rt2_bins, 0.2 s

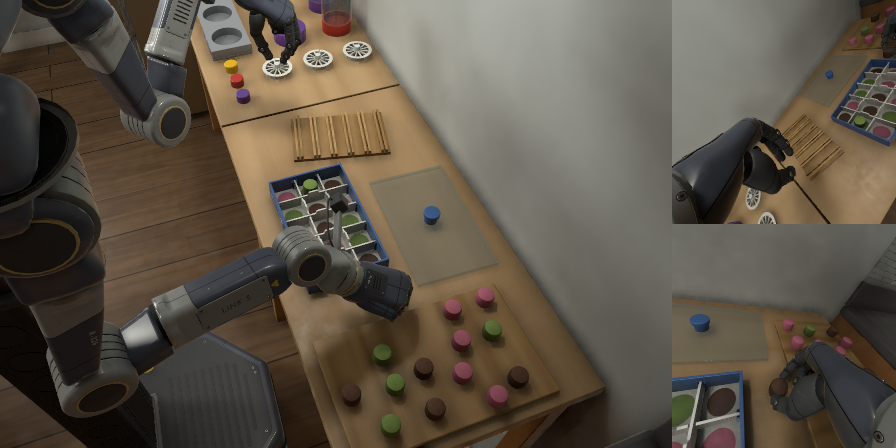R 472 -136 29, 19 26 -95, 86 -50 4, 13, tips 15 27 125, 15 66 126, 6 44 74, -10 40 65, -21 39 59. L 399 325 211, 0 0 -100, -94 33 0, 13, tips 15 -33 124, 24 -61 126, 6 -61 126, -10 -40 66, -22 -39 59. Base. Camera 249 -578 852, 18 59 -79, 96 -29 0

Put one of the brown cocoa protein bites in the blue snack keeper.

0 128 128 139 128 128 128 255 128 128 128 128 128 128 128 128 127 128 128 127 128 128 127 128 128 128 128 128 128 220 128 128 128 128 128 128 128 128 128 128 128 128 128 128 128 128 128 128
